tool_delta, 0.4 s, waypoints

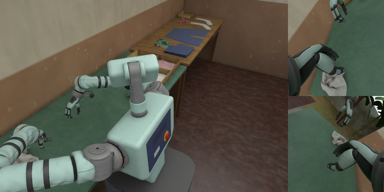R -391 826 907, 0 100 0, -69 0 -72, 34, tips 13 16 105, 18 63 105, 3 63 106. L -487 826 686, 0 100 0, 27 0 -96, 35, tips 13 -15 105, 18 -63 105, 3 -63 106. Base. Camera 1016, 1 60 80, 100 -2 0

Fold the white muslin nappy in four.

R500500500500500499501t500500500i500500500m500500500 L501500500500500500501t500500500i500500500m500500500 B501574501
